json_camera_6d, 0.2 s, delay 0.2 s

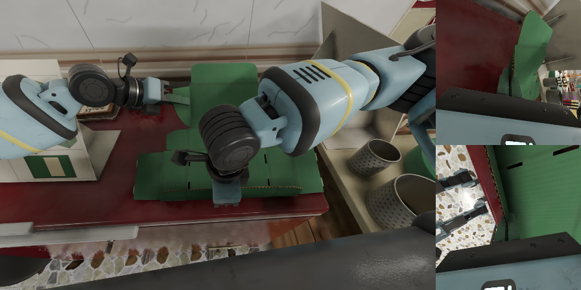R 12 116 396, -1 61 79, -5 -79 61, 3. L -95 -122 462, 72 -3 69, 69 -2 -72, 2. Base. Head -8 52. Camera 424, 0 -61 -79
{"right": {"position": [0.012, 0.116, 0.396], "rotation": [-0.999, 0.034, -0.039, -0.051, -0.792, 0.609], "gripper": 0.003}, "left": {"position": [-0.095, -0.122, 0.462], "rotation": [-0.033, -0.999, -0.002, 0.691, -0.022, -0.723], "gripper": 0.002}, "base": [0.000, 0.000, 0.000], "head": [-0.142, 0.909]}

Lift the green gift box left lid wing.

{"right": {"position": [0.011, 0.116, 0.396], "rotation": [-0.998, 0.041, -0.045, -0.060, -0.786, 0.615], "gripper": 0.014}, "left": {"position": [-0.095, -0.123, 0.463], "rotation": [-0.043, -0.999, -0.009, 0.692, -0.024, -0.722], "gripper": 0.000}, "base": [0.000, 0.000, 0.000], "head": [-0.142, 0.908]}
